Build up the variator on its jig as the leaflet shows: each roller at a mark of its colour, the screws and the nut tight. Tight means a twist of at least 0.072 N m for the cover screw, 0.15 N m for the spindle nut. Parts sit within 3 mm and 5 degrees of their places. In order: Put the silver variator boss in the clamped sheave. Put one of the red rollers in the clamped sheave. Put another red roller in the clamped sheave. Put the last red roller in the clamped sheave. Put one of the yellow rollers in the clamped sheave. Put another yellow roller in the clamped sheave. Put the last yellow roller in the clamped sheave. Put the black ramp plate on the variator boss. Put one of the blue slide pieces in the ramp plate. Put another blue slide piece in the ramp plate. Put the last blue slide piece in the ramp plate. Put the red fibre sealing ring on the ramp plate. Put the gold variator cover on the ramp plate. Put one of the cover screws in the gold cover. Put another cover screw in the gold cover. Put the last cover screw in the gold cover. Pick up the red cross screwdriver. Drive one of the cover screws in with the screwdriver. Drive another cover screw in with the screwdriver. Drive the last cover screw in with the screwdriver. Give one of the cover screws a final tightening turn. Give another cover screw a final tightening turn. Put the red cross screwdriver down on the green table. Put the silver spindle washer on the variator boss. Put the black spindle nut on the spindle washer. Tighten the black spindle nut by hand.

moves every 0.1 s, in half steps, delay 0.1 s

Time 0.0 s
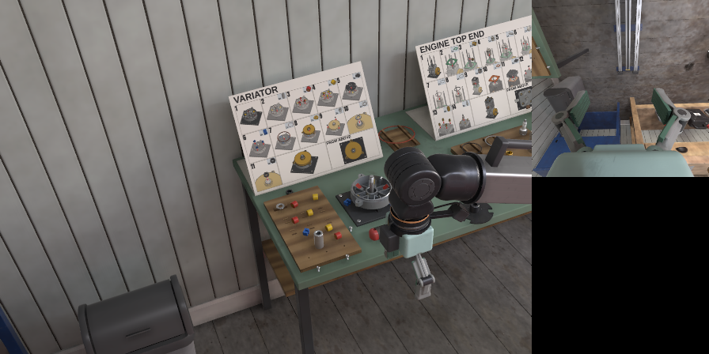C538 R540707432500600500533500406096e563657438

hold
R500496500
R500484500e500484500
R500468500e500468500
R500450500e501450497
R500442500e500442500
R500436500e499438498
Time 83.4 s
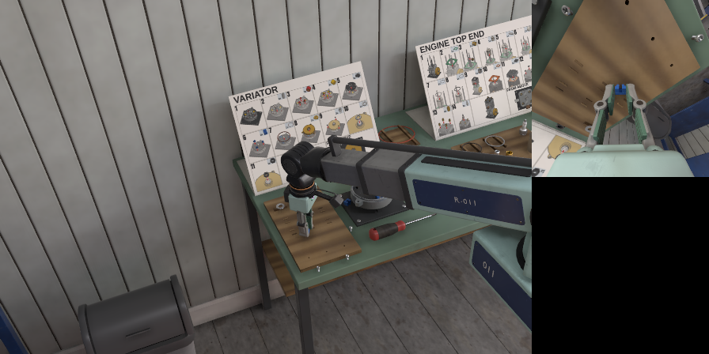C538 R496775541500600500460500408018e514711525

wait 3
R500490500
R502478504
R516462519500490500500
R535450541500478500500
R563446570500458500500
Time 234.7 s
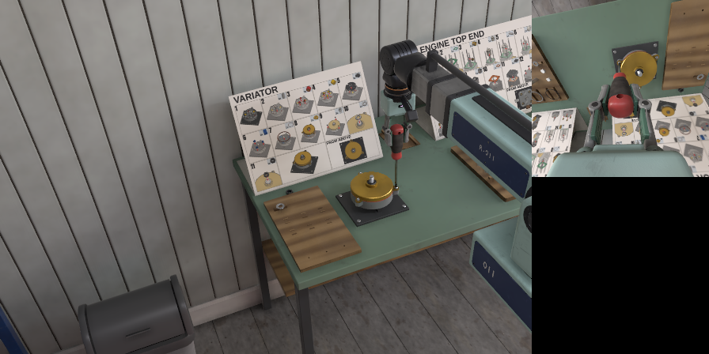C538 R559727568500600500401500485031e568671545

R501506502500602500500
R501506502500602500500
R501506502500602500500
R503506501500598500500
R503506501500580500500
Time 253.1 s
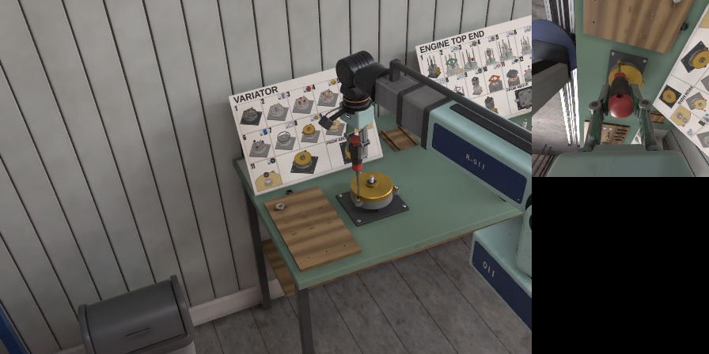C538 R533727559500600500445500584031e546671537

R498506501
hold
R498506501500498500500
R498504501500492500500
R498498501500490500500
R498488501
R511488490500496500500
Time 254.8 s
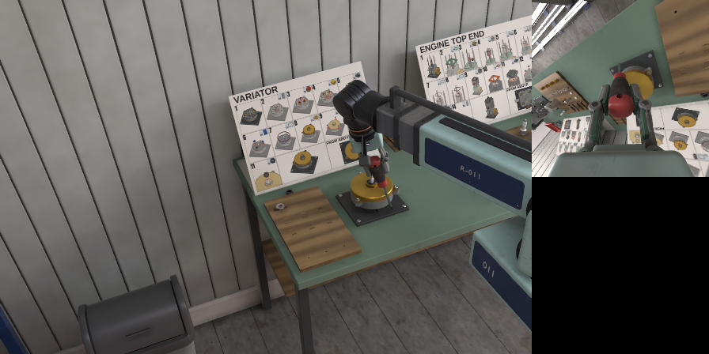C538 R544736548528595511404528503031e543680522

R518524487463386442500
R516524488455390440500
R518524487450394438500
R516526488443400434500
R515528486438404432500
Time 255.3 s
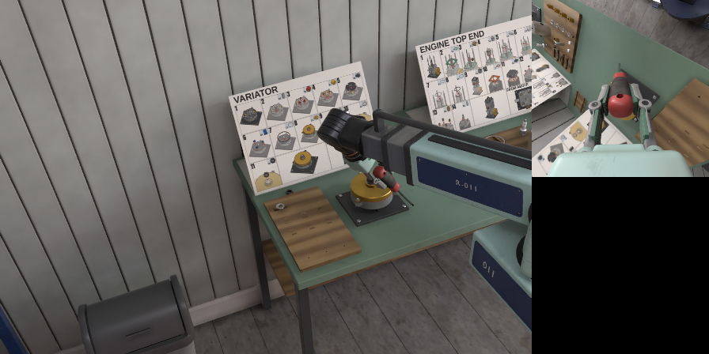C538 R548742546553582521453550427031e535691516

R517530485433408430500
R519534484427414429500
R521546483437432439500
R520562481458458460500
R511574481480480481500
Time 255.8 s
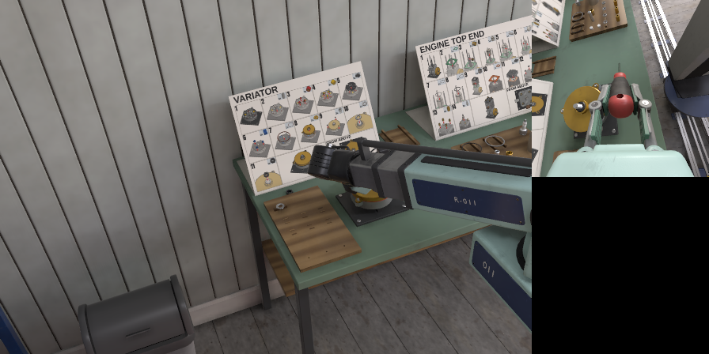C538 R552749543574561530529511405031e528707510

R496578482
R479574484
R472570487
R470568488
R475572490
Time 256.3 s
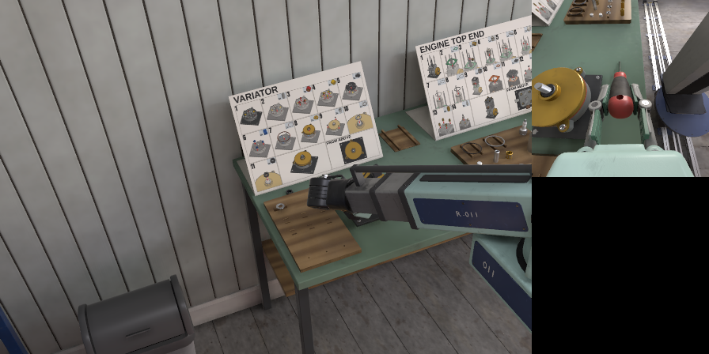C538 R551763539577555532539500408031e525722506

R481564494
R488554493
R489544496
R493536499
R496524500
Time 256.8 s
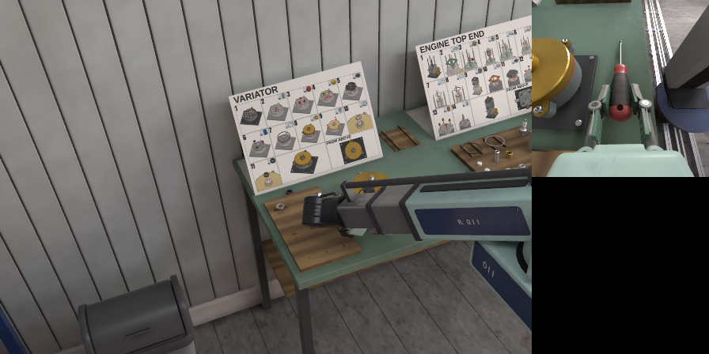C538 R547776538576557531538500407032e521733506

hold
hold
hold
R500502500499500503515
hold
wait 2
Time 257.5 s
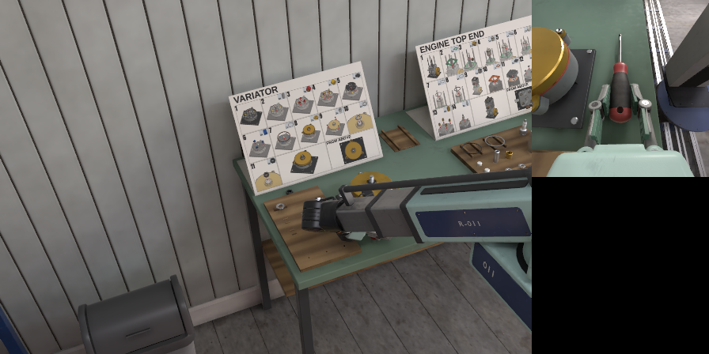C538 R547779537576557531538500407031e520735506

hold
hold
R500498500500500500500
hold
hold
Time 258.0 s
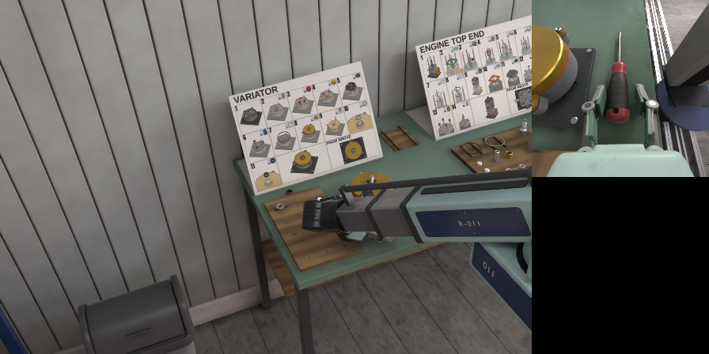C538 R546779537576557531538500407047e521735506

hold
R486490494
R472480489
R461470483
R453468485499500503500
R435466498496500511500
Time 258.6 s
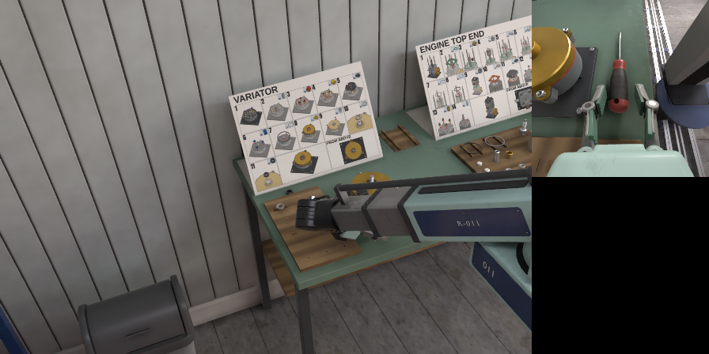C538 R541775535576558531538500407047e516731504

R409466518492500524500
R385470543486498540500
R372476562482498553500
R366484576477498562500
R365488583473498569500
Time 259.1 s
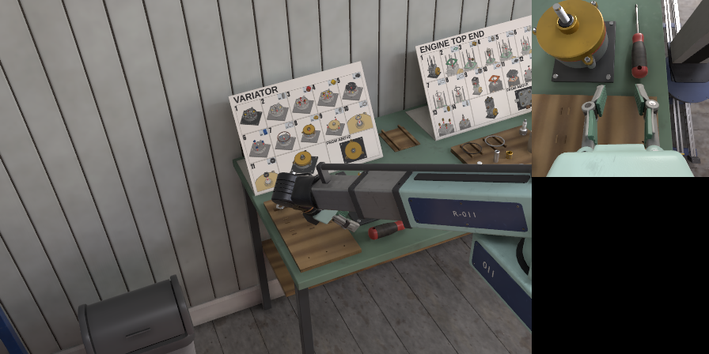C538 R518769543556579524538501408047e505716515

R365494588473498573500
R366496590475498572500
R370500590477500567500
R376504587481500561500
R395510573485500547500
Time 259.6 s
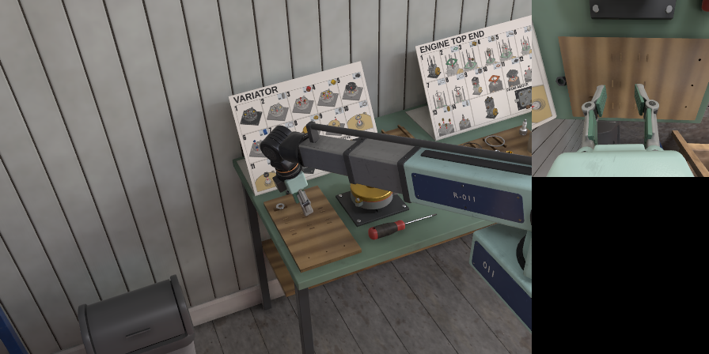C538 R493768559516598509538502408047e502707535

R418514555489500532500
R451512533495500518500
R477508516
hold
hold
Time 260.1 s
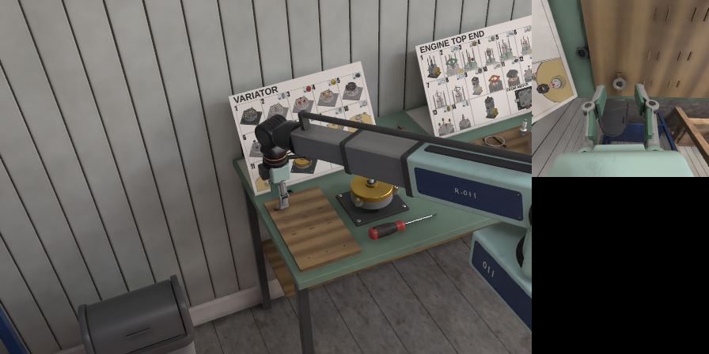C538 R479770568498600503538503407047e498708549

R499512503496500497488
R500522504493500495500
R500530504
R499528503
R500518500
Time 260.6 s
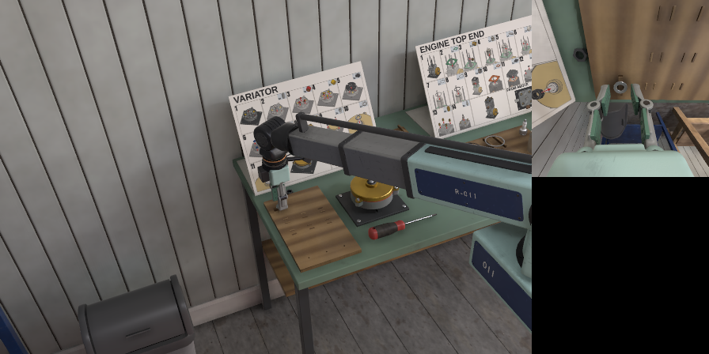C538 R479774569500600500538500407035e496712552

hold
R500502500
hold
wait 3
R500500500500500500480
hold
